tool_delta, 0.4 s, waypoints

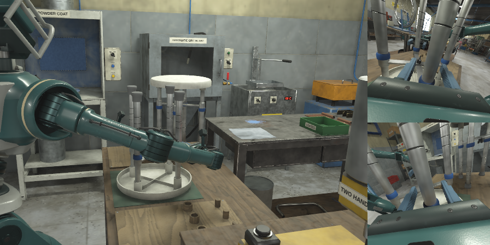R -24 425 1269, -70 0 72, 72 0 70, 62. L -199 425 1359, 70 0 -71, -71 0 -70, 62. Base. Camera 607, 1 25 97, 100 -2 0

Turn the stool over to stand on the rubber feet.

R500499500500500500442 L500501500500500500460
